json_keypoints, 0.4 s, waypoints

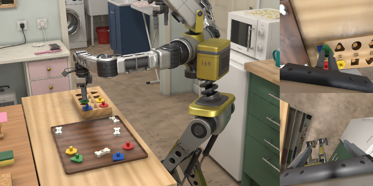R 378 -278 346, 0 0 -100, 0 -100 0, 110. L 463 346 93, -1 0 -100, 52 -85 0, 12. Base. Camera -745 1698 800, 51 -78 -36, -84 -54 -3
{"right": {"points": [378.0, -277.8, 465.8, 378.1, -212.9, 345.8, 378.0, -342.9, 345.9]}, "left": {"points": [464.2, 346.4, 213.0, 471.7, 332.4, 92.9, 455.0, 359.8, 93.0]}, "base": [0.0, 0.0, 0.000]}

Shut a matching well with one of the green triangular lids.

{"right": {"points": [378.0, -277.8, 466.4, 378.0, -212.8, 346.4, 378.0, -342.8, 346.4]}, "left": {"points": [501.1, 306.5, 209.2, 506.4, 298.3, 89.1, 495.7, 315.3, 89.2]}}
